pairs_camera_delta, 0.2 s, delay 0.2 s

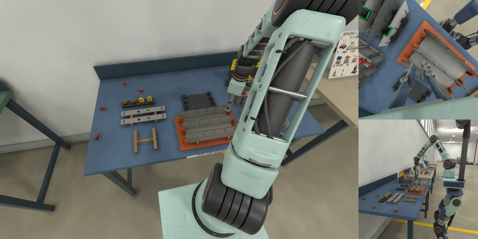R 253 -68 783, 0 60 80, -44 72 -54, 20. Base. Camera 728, 0 -59 -81

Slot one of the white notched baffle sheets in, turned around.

position x=+111 y=+22 z=-4 rotation rx=+0.6 ry=+23.2 rz=+30.7 | base forward=+0 left=+0 turn_left=+0.0
